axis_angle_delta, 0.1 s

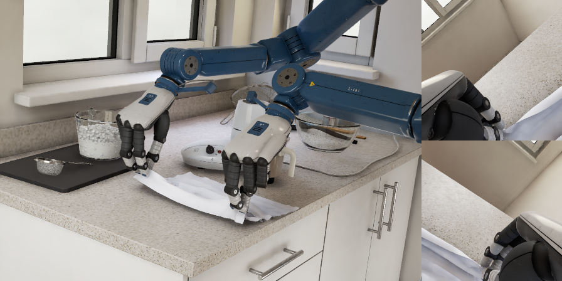R 450 -698 57, -1 0 -100, 99 -12 -1, 0, tips 22 59 174, 33 77 177, 8 78 176, -15 61 79, -31 59 72. L 488 -393 58, -2 0 -100, -99 14 2, 0, tips 21 -57 178, 35 -71 178, 9 -74 179, -14 -61 79, -31 -59 72. Camera 1674 309 532, -81 -54 -24, -57 82 8

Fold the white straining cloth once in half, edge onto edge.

right position: 0.0 0.0 0.0; gripper: 0.1; thumb: 0.0 0.2 0.0; index: 0.0 -0.1 0.0; middle: 0.0 -0.1 0.0; ring: 0.0 0.0 0.0; little: 0.1 0.0 0.0
left position: 0.0 0.0 0.0; thumb: 0.1 -1.4 -0.4; index: -0.3 0.5 -0.2; middle: -0.1 0.7 -0.3; ring: 0.0 0.0 0.0; little: 0.1 0.0 0.0
